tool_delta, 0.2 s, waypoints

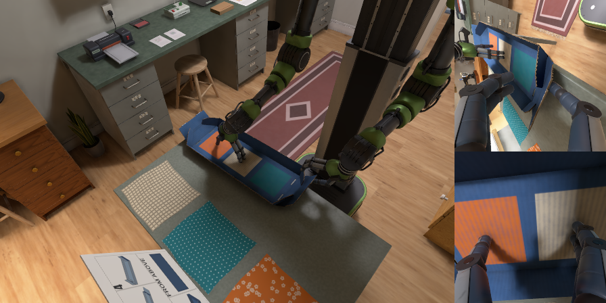R -51 934 786, 0 100 -1, 74 0 -67, 126, tips 0 -75 145, 12 74 146, -12 73 147. L 255 856 590, -64 67 38, 57 74 -35, 55, tips 0 37 146, 12 -34 147, -12 -34 147. Base. Camera 950, -5 77 64, 100 7 0

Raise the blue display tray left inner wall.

R501500509500502500491t500508503i500493503m500497501 L501472508495502502497t500496500i500500500m500500500 B500500500
